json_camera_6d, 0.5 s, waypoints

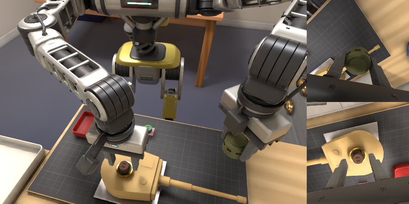R -69 139 477, 0 70 72, -97 -16 16, 46. L 174 89 434, 1 70 72, 43 64 -63, 48. Base. Camera 555, 0 -70 -72
{"right": {"position": [-0.069, 0.139, 0.477], "rotation": [-0.225, 0.697, -0.681, -0.974, -0.161, 0.157], "gripper": 0.046}, "left": {"position": [0.174, 0.089, 0.434], "rotation": [0.904, -0.314, 0.292, 0.428, 0.645, -0.633], "gripper": 0.048}, "base": [0.000, 0.000, 0.000]}

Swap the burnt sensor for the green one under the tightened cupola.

{"right": {"position": [-0.068, 0.146, 0.484], "rotation": [-0.225, 0.696, -0.681, -0.974, -0.162, 0.157], "gripper": 0.046}, "left": {"position": [0.174, 0.089, 0.434], "rotation": [0.904, -0.314, 0.292, 0.428, 0.645, -0.633], "gripper": 0.039}, "base": [0.000, 0.000, 0.000]}
